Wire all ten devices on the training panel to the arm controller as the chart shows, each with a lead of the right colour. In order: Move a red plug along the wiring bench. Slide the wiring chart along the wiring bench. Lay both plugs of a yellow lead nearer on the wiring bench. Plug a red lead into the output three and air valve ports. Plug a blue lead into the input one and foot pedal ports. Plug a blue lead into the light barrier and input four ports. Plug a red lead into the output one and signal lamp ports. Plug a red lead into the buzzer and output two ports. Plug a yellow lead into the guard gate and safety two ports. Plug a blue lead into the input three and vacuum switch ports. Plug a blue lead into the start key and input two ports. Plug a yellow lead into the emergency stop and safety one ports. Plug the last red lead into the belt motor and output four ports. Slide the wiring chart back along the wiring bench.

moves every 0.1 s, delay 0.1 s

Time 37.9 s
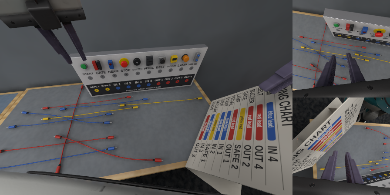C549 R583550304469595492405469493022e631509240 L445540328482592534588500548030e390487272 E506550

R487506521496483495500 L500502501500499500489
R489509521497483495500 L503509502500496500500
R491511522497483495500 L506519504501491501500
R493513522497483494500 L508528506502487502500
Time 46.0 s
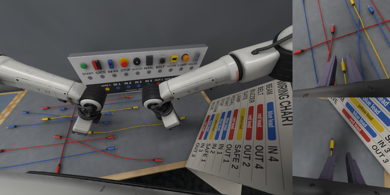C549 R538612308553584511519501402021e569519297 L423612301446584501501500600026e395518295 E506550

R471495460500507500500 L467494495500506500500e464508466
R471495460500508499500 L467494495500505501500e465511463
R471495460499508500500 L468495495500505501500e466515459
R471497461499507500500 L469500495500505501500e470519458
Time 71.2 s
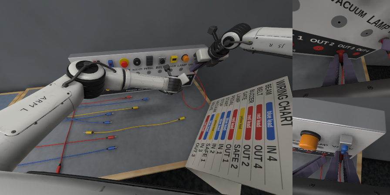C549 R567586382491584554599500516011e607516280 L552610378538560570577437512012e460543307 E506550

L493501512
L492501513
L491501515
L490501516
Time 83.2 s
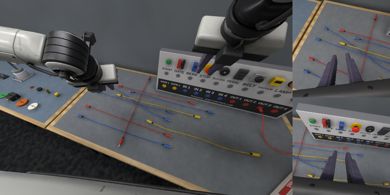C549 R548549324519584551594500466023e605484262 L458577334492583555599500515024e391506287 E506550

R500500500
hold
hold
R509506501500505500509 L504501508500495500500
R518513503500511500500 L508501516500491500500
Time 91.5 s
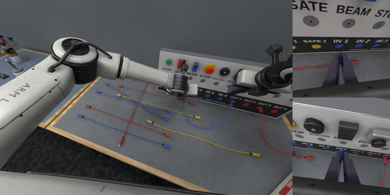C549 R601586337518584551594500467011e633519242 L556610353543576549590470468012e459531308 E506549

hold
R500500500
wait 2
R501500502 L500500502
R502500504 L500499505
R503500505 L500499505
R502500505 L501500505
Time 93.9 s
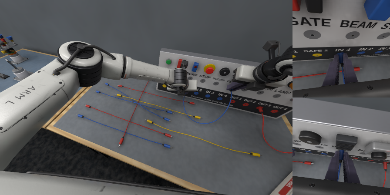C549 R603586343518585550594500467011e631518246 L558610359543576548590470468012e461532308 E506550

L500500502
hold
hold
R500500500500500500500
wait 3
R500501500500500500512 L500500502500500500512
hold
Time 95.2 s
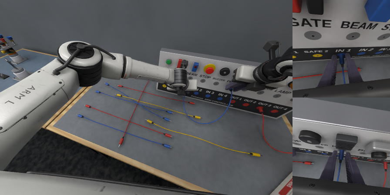C549 R603587342518584551594500467023e631518246 L558610360543576549590470468024e461532307 E506550

R500499500 L500499498
R497491492501500500500 L492491490500499500500
R492482483501502500500 L482481480500497501500
R486483476501507500500 L471475474500493502500
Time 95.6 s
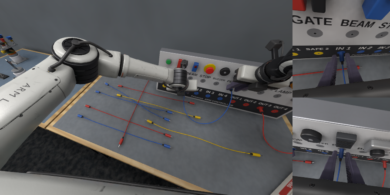C549 R602584340518584551594500467023e632518244 L555607356542576549590470469024e459530308 E506550

R482490474500512500500 L462475473500488503500
R481495476500515500500 L457476475500484503500
R481497477499516500500 L455477477499483503500
R481499480499515500500 L451481484499482504500
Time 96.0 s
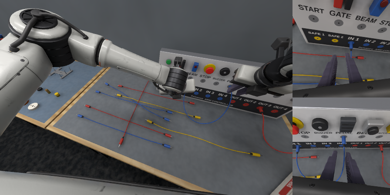C549 R594580329527584548587501450023e631516245 L539596345530577556595473486024e450519309 E506550

R479501483500515500500e484484526 L447486493498482504500
R478503487500515500500 L445491503498482504500
R476504491500515500500 L443495511498482504500
R475506496499516500500 L443498515498482504500
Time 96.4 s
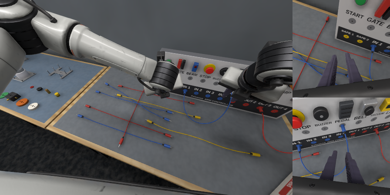C549 R585580322537584541573501432023e625510256 L516590344511579560597478512024e440511308 E506550

R474508500499516500500 L444499516498483504500
R473509503500515500500 L444499517498483504500e476494496
R473510504500515500500 L444499516498483504500e477495495
R472510506500515501500 L446498516498483503500e477497495
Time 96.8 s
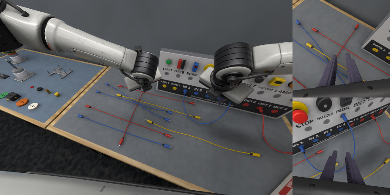C549 R574584322546583530555500416023e611507272 L492590351491581558591483537024e429509306 E506550

R472511506500515501500 L446498515498483503500
R472511506500515500500 L446498515498483503500
R473510506500514500500 L446499515497484503500
R472510507501514500500 L446498516497484502500
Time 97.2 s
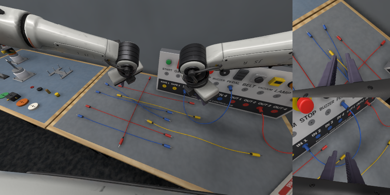C549 R561589325552584518534499406023e595509286 L468589357474582551580488559024e418509304 E506549

R472511506501515500500 L447498516498484502500
R472511506500515500500e464508514 L447498515498484502500
R473510506500515500500e462501510 L447498515497484502500
R473510506501515500500e462504509 L448498516497484502500
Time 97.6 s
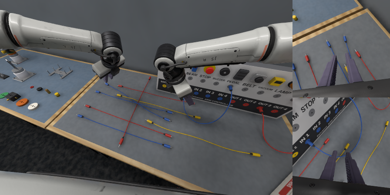C549 R549593328555583506511499401023e579513293 L445588364461583539563493577024e410510301 E506550

R473510507501515500500e466512508 L448500515498484502500
R474514506500514501500e468517507 L456514513498485502500
R475518505500514501500 L465529510498486502500
R482526505501514500500 L480542506498489501500
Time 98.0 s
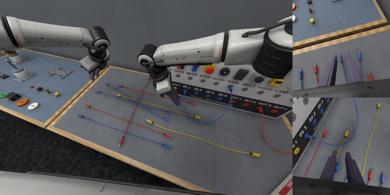C549 R538598330555583493488499401023e563517297 L424592370452584525543498590024e406513301 E506549

R488533504501512500500 L493548503499492501500
R494532502501509500500 L501543501500495501500
R499526501501506500500 L502532500500497500500
R500514500 L500517499
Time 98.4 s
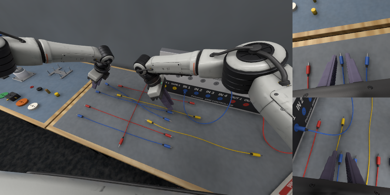C549 R533611331553583484471500404023e553529298 L420611371448584518533500595024e411524305 E506550

R500505500
R500500500 L501500500
hold
hold
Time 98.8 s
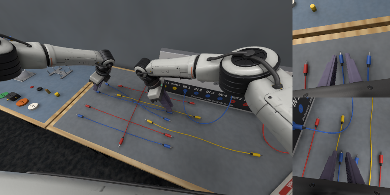C549 R533613331553583484470501404023e553531298 L420613371448584518532500595024e412527306 E506549

hold
R500508500499502501497 L498509500500499500500
R499517499499503501500 L496518499e505507503
R499519499 L497521499
R500515500 L500516500
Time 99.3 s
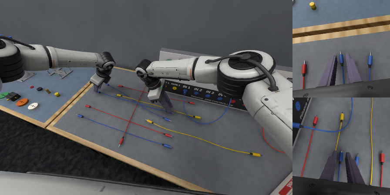C549 R533617331552584482468499405023e552534298 L420617371448584517531500595024e413528306 E506549

R500508500 L500509500
hold
hold
R500500500500501501479 L500500500500500500476
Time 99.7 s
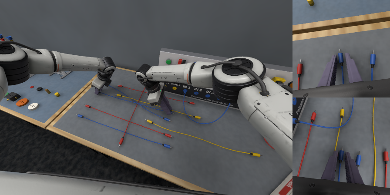C549 R533621331552584482468500405020e551536298 L420622371448584517531500595024e414530306 E506550

hold
R500500500500500500500
hold
hold
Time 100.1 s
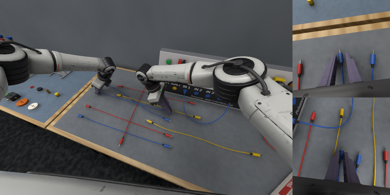C549 R533621331551584482467499405011e551536298 L420622371448584517531500595012e414530306 E506550

hold
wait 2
R498500495
R497500490500500500510
R498500492500500500507
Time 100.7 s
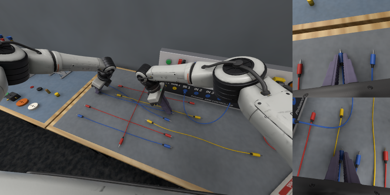C549 R533621330551584482467499405011e552536298 L420622371448584517531500595012e414530306 E506550

hold
hold
hold
hold
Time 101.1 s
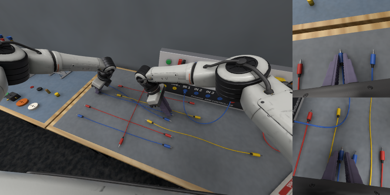C549 R532621328551584482467500405018e553536298 L420622371448584517531500595012e414530306 E506550

hold
R500503500
R500505500
hold
hold
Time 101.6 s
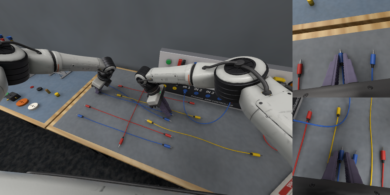C549 R532622328551584482467499405018e552536298 L420622371448584517531500595012e414530306 E506550

R500501500500500500481
hold
hold
hold
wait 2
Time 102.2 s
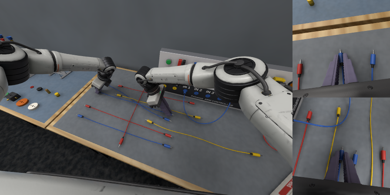C549 R532622328551584482467500406012e552536298 L420622371448584517531500595012e414530306 E506550

hold
hold
R502485500500497500500 L509485498500503500500
R507470501500494500500 L520470495501508500500
R523467500500489500500 L535468492501513499500
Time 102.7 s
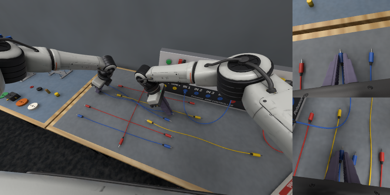C549 R533618328552584484471500404012e553535298 L422617370449584519535500594012e414529306 E506550

R540475497499484500500 L546475490501516499500
R547480497499482500500 L552479491501518499500
R545483497499482500500 L553480491501519499500
R540485497499482499500 L551480490501519499500
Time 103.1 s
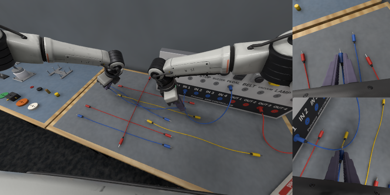C549 R549607328554584497494500400012e570522297 L442607366457584533557497582012e414520305 E506550

R537487498500482499500 L552480489501518498500
R534489499500482500500 L553481489501518498500
R532490499499482500500 L554482489501519499500e518486501
R529492499499482500500e532486480 L554483489501519499500
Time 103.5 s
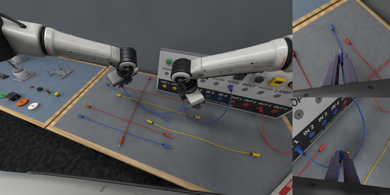C549 R565602327553584512522500403012e589514290 L465598362469584545578494563012e420515306 E506549

R528493499500482499500 L555484488500519498500
R526494499500482499500 L555485488500519498500
R525496500500482500500 L556487488501518498500
R524498500500482500500 L556488488501518498500
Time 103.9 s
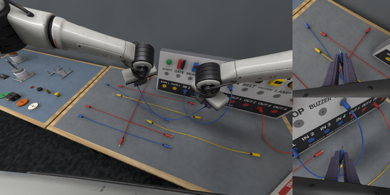C549 R577599327548584526549500413012e603509281 L489591356485584553592492538012e429510307 E506549

R523500500500482500500e536511469 L556489488500519498500
R521502501500482500500e536518467 L556489487500519497500
R520504502500482500500e533522466 L557490487500519497500
R519506502500482499500e529521466 L557492489500519498500
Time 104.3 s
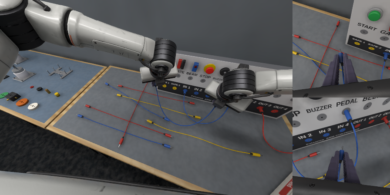C549 R587599327538584538571500429012e618512267 L514586351503584555599489511012e439509307 E506550

R518509503500481500500e525521464 L558495491500519498500
R517511504500481500500e521519465 L558498492500519497500
R517512505500482500500e517519467 L557500493500519497500
R516513509501484500500e513517472 L550501499501516498500
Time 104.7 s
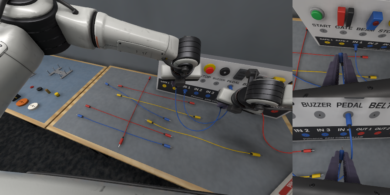C549 R594603328526584547588499452012e630522252 L539584347520584551598487483012e451511307 E506550

R515515513501487500500e507512483 L541503506500512498500
R512514517500492500500e502506497 L527504515500507498500
R509511518e497501509 L514505520
R504506512e498500507 L505503514
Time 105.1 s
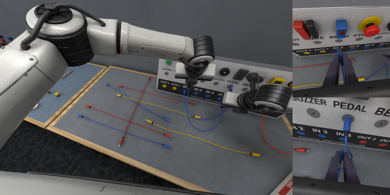C549 R600610335518584551594500467012e633527245 L555586350529583547594485468012e462516306 E506549

hold
L499499500
L499499501
R500500501
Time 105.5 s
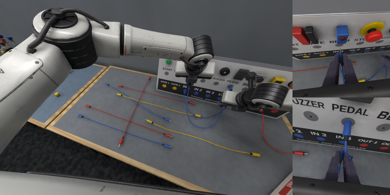C549 R601610336518584551594500467012e632527247 L556586353530583547593485468012e463518306 E506549

hold
hold
hold
R500500500500499500500
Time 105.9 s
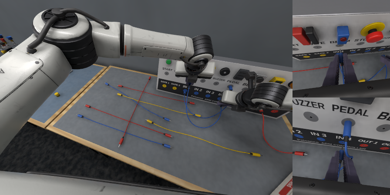C549 R601610337518584551594500467012e632527247 L556586353530583547593485468012e463518306 E506549

hold
hold
hold
hold
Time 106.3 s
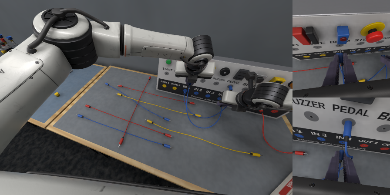C549 R601610337518584551595500468012e632527247 L556586353530583547593485468012e463518305 E506549

hold
hold
hold
hold
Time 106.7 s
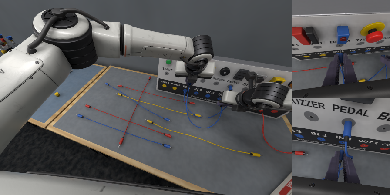C549 R601610337518584551595500468012e632527247 L556586353530583547594485468012e463518305 E506549

hold
hold
R500500501 L500500501
R501499504 L501499504
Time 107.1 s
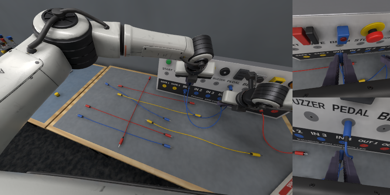C549 R601610337518584551595500468012e632527247 L556586353530583547594485468012e463518305 E506550

R502499506 L502499505
R502499506 L502500505
R501500505 L502501505
R501500505 L502500506
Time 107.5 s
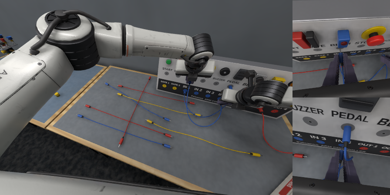C549 R602610339518584551595500467012e632527248 L556586355530583547594485468012e464519305 E506550

R502500505 L502500506
R502500506 L501500506
R503500507 L501500507
R503500508 L502500509
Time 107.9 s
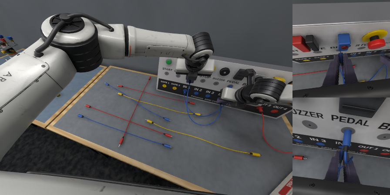C549 R602610341518584551595500468012e631526250 L557586357530583547593485468012e465520305 E506549

R504500508 L501500510
R504500508 L500500510
R504500510 L500500512
R504500511 L500500514
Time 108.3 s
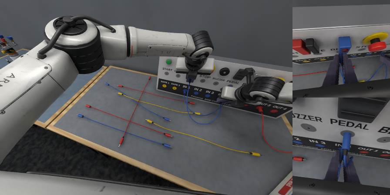C549 R603610342517585550595500468012e631526251 L558586358530584546593484468012e466521306 E506549

R504500511 L500500514
hold
R503500506 L499500508
R502500504 L500500506
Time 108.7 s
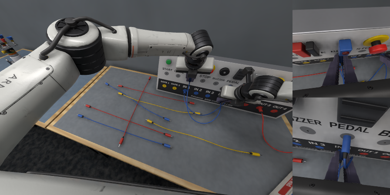C549 R603610343518585550595500468011e631526252 L558586359530584546593484467012e467521305 E506549

R501500503 L500500504
R501500502 L500500503
hold
L500500503
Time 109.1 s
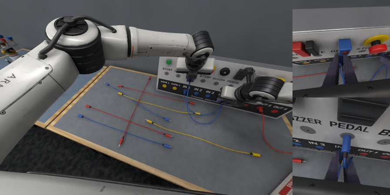C549 R603610343518584551595500468011e631526251 L558586359530583547593485468012e467521305 E506550

hold
hold
hold
R500501500500500500500 L500501501500500500500
hold
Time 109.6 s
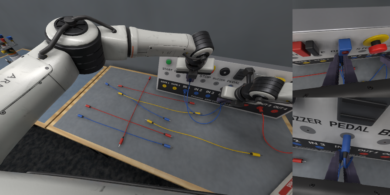C549 R603610343518584551595500468011e631526251 L558586359530583547593485468012e467520305 E506549

hold
hold
R500500500 L500500500
hold
hold
hold
R500500500500500500512 L500500500500500500512
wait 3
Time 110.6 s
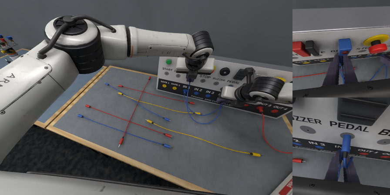C549 R603610342518584551595500468017e631526250 L558586359530583547593485468020e466520305 E506550

R500499499 L499498498
R499493495 L492489489501499500500
R496487489 L483481478501498501500
R492482483 L472484469500496502500
